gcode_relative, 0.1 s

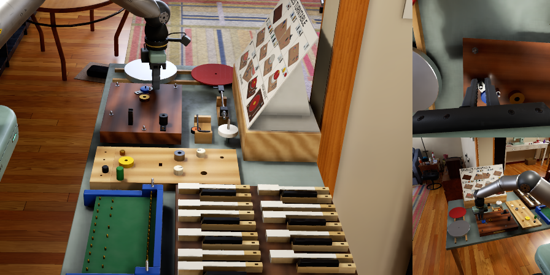R 490 454 825, -1 0 -100, 14 -99 0, 13. Base. Camera 543 -1275 1673, 5 86 -51, 100 -4 5

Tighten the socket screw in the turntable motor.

G91 G1 X-0.4 Y2.1 Z-0.1 A0.0 B0.0 C12.4 S22.0
